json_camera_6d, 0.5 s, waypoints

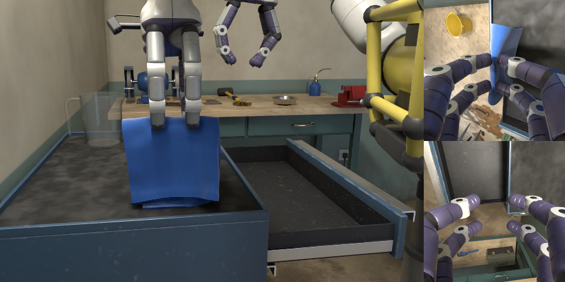R 92 -245 1132, -11 97 23, -99 -7 -15, 51, tips 29 -39 235, 29 38 235, -29 38 235, -29 -38 235. L -65 -37 677, 6 98 -21, -13 21 97, 4, tips 29 15 232, 29 -15 232, -29 -16 232, -29 14 231. Camera 1242, 0 -97 -24
{"right": {"position": [0.092, -0.245, 1.132], "rotation": [0.133, 0.245, -0.960, -0.985, -0.071, -0.155], "gripper": 0.051, "thumb": [0.029, -0.039, 0.235], "index": [0.029, 0.038, 0.235], "middle": [-0.029, 0.038, 0.235], "ring": [-0.029, -0.038, 0.235]}, "left": {"position": [-0.065, -0.037, 0.677], "rotation": [-0.990, 0.030, -0.139, -0.130, 0.214, 0.968], "gripper": 0.004, "thumb": [0.029, 0.015, 0.232], "index": [0.029, -0.015, 0.232], "middle": [-0.029, -0.016, 0.232], "ring": [-0.029, 0.014, 0.231]}}

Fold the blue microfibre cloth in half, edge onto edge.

{"right": {"position": [0.092, -0.245, 1.133], "rotation": [0.133, 0.243, -0.961, -0.985, -0.072, -0.155], "gripper": 0.051, "thumb": [0.029, -0.039, 0.235], "index": [0.029, 0.038, 0.235], "middle": [-0.029, 0.038, 0.235], "ring": [-0.029, -0.038, 0.235]}, "left": {"position": [-0.074, -0.020, 0.755], "rotation": [-0.990, 0.027, -0.136, -0.128, 0.195, 0.972], "gripper": 0.000, "thumb": [0.030, -0.007, 0.221], "index": [0.029, 0.020, 0.214], "middle": [-0.029, 0.019, 0.214], "ring": [-0.029, -0.020, 0.213]}}
